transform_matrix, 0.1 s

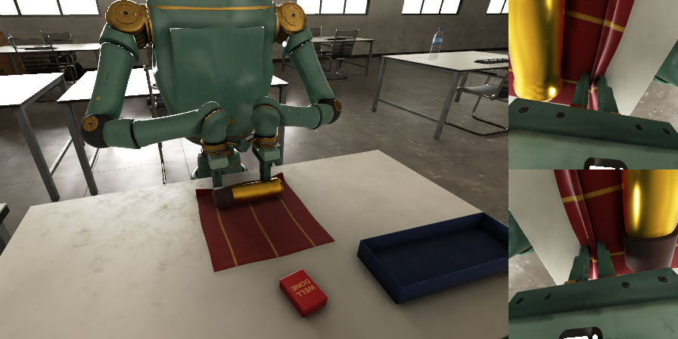R 333 -71 13, 0 0 -100, 100 0 0, 15. L 333 76 14, -1 0 -100, -100 0 1, 15. Base. Camera 1029 -187 461, -83 27 -48, 31 95 0
right matrix: -0.002 1.000 -0.004 0.333 1.000 0.002 0.001 -0.071 0.001 -0.004 -1.000 0.013; gripper: 0.015
left matrix: -0.005 -1.000 -0.005 0.333 -1.000 0.005 0.000 0.076 0.000 0.005 -1.000 0.014; gripper: 0.015
base: 0.000 0.000 0.000

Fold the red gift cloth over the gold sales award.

right matrix: -0.001 1.000 -0.003 0.337 1.000 0.001 0.001 -0.070 0.001 -0.003 -1.000 0.013; gripper: 0.010
left matrix: 0.004 -1.000 0.003 0.337 -1.000 -0.004 -0.001 0.078 0.001 -0.003 -1.000 0.012; gripper: 0.010
